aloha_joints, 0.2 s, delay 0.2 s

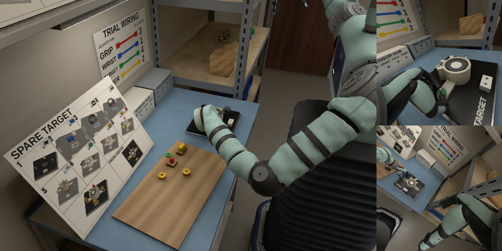R joints 119 83 -54 132 -104 134 -135, 267 -183 434, -34 7 -94, 92 -19 -34, 81, tips 13 -10 103, 18 89 104, 3 90 105. L joints 40 35 -41 93 83 -62 35, 479 43 30, -29 -42 -86, -84 55 2, 8, tips 14 -24 91, 15 -52 92, 5 -38 54. Torso joints 256. Base. Camera 274 894 712, 26 -75 -61, -95 -32 0
[0.698, 0.610, -0.719, 1.626, 1.457, -1.082, 0.616, 0.10, 0.014, -0.024, 0.091, 0.015, -0.052, 0.092, 0.005, -0.038, 0.054, 2.083, 1.449, -0.943, 2.302, -1.816, 2.334, -2.360, 1.00, 0.013, -0.010, 0.103, 0.018, 0.089, 0.104, 0.003, 0.090, 0.105, 0.256, 0.000, 0.000, 0.000]

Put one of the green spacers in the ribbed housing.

[0.698, 0.610, -0.719, 1.622, 1.460, -1.081, 0.611, 0.10, 0.014, -0.023, 0.091, 0.015, -0.053, 0.092, 0.005, -0.038, 0.054, 2.083, 1.449, -0.943, 2.302, -1.817, 2.334, -2.360, 1.00, 0.013, -0.010, 0.103, 0.018, 0.089, 0.104, 0.003, 0.089, 0.105, 0.256, 0.000, 0.000, 0.000]
